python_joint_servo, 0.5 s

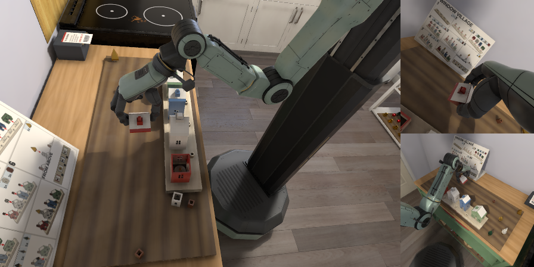R joints 14 13 112 0 -87 4, 628 -117 172, 3 4 -100, 95 -30 2, 53, tips 20 17 149, 31 90 150, 8 90 150, -14 52 68. Torso joints 755. Base. Camera 765 324 695, -41 -47 -78, -86 49 15
arm.servo_j([0.252, 0.232, 1.955, 0.006, -1.522, 0.072])
arm.gripper.move(0.053)
arm.move_thumb(0.020, 0.017, 0.149)
arm.move_index(0.031, 0.090, 0.150)
arm.move_middle(0.008, 0.090, 0.150)
arm.move_ring(-0.014, 0.052, 0.068)
torso.move(0.755)
base.move(0.000, 0.000, 0.000)

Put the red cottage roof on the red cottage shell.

arm.servo_j([-0.009, 0.155, 2.097, -0.204, -1.605, 0.345])
arm.gripper.move(0.038)
arm.move_thumb(0.020, 0.029, 0.148)
arm.move_index(0.030, 0.085, 0.150)
arm.move_middle(0.008, 0.083, 0.149)
